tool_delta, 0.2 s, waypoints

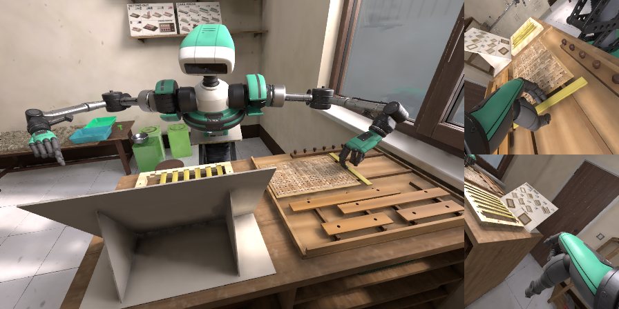R -633 364 638, 33 88 -36, 60 -48 -64, 72, tips 15 -12 123, 15 105 124, 6 44 74, -10 40 66, -21 39 60. L 430 438 668, 0 100 0, 98 0 18, 30, tips 15 -24 124, 24 -69 125, 6 -70 126, -10 -40 66, -21 -39 59. Base. Camera 476, -2 49 87, 100 4 0

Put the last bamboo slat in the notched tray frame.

R500500500500500500499t500500500i500500501m500500500r500500500l501500500 L500508499500500500499t500500500i500500500r500500500l500500500 B500500500
